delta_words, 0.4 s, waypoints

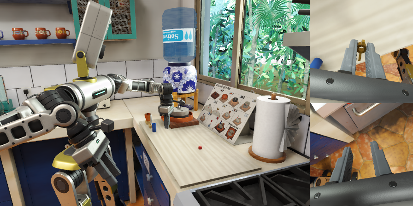R -123 335 483, 50 86 -3, -5 0 -100, 31. L 54 427 1069, 0 100 0, -36 0 -93, 15. Base. Camera 531, -1 27 96, 100 4 0

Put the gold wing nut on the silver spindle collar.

R right 0 L right 20 up 22 away 64 ccw 25 close 15 B500500500
